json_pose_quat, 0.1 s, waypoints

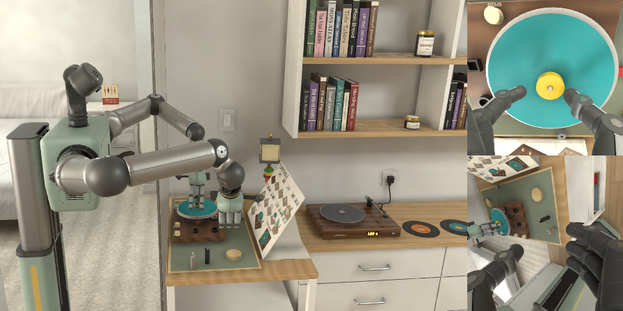R 539 -285 336, 7 61 -79, -9 -78 -61, 50, tips 0 -35 145, 23 33 147, 0 33 147, -23 33 146. L 475 285 126, 0 -4 -100, 13 99 -4, 44, tips 0 31 145, 23 -100 132, 0 -30 147, -23 -99 133. Base. Camera 367 -1552 954, 13 94 -32, 99 -14 2
{"right": {"position": [0.539, -0.285, 0.336], "rotation": [0.323, -0.944, 0.056, -0.020], "gripper": 0.050, "thumb": [0.000, -0.035, 0.145], "index": [0.023, 0.033, 0.147], "middle": [0.000, 0.033, 0.147], "ring": [-0.023, 0.033, 0.146]}, "left": {"position": [0.475, 0.285, 0.126], "rotation": [0.001, -0.063, -0.998, 0.018], "gripper": 0.044, "thumb": [0.000, 0.031, 0.145], "index": [0.023, -0.100, 0.132], "middle": [0.000, -0.030, 0.147], "ring": [-0.023, -0.099, 0.133]}, "base": [0.000, 0.000, 0.000]}

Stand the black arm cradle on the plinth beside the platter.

{"right": {"position": [0.539, -0.286, 0.335], "gripper": 0.049, "index": [0.023, 0.032, 0.146], "ring": [-0.023, 0.033, 0.147]}, "left": {"position": [0.478, 0.205, 0.144], "rotation": [0.003, -0.113, -0.993, 0.020], "gripper": 0.024, "thumb": [0.000, 0.023, 0.145], "index": [0.023, -0.102, 0.129], "middle": [0.000, -0.020, 0.147], "ring": [-0.023, -0.102, 0.129]}}
